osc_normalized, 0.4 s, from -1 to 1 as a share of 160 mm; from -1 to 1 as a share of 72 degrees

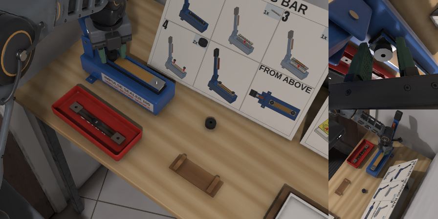R 552 162 90, 0 0 -100, 87 -49 0, 38. Camera 107 -375 815, 45 37 -81, 65 -76 2

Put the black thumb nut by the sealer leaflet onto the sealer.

[0.017, -0.102, 0.146, -0.001, 0.001, 0.022, 0.19]
